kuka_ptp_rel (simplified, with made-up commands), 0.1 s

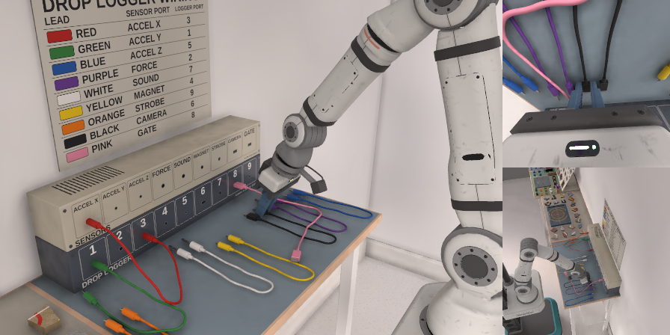R joints 7 11 131 12 13 -18, 523 -48 835, 43 0 -91, 1 100 0, 15. Torso joints 350. Camera -14 752 1340, 54 -75 -39, -81 -58 0

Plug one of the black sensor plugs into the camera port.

PTP_REL {A1 -0.03, A2 -1.99, A3 -0.09, A4 -1.58, A5 1.97, A6 1.66}
GRIP(0.0)
